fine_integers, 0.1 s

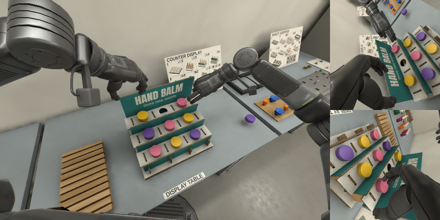R 506 -116 1075, 42 24 -88, -58 81 -6, 65, tips 15 7 125, 24 87 125, 6 87 125, -10 40 60, -22 40 54. L 356 135 1215, 26 21 -94, -58 81 2, 57, tips 15 -11 124, 24 -83 125, 6 -83 125, -10 -41 66, -21 -40 60. Base. Head 4 49. Camera 71 6 1473, 66 4 -75, 7 -100 0
50599,-11637,107523,-8306,25147,1321,6489,1494,699,12452,2362,8675,12537,646,8700,12503,-980,4036,6046,-2185,4011,5397,35555,13506,121510,-8540,26847,1789,5657,1514,-1120,12403,2398,-8284,12508,623,-8270,12506,-971,-4052,6587,-2102,-3951,5959,0,0,0,661,8513

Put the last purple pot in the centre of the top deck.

50340,-18623,107470,-6309,25265,357,6614,1507,585,12447,2359,8748,12533,642,8781,12502,-985,4055,6189,-2065,3885,5932,34191,15812,124154,-10853,26740,1959,5656,1518,-1113,12403,2392,-8247,12506,617,-8240,12506,-977,-4085,6515,-2124,-3954,5935,-3,5,1,680,8513
